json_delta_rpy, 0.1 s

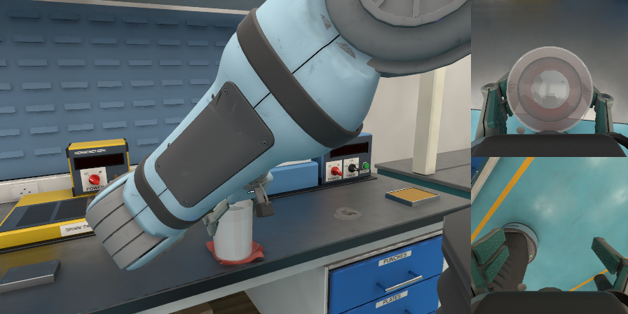R 521 -388 161, 0 0 -100, 0 -100 0, 120. L 374 473 78, 36 43 -83, 77 -64 0, 85. Camera -171 233 339, 90 37 -21, 37 -93 -4

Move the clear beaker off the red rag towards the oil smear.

{"left": {"grip": 0.63}}
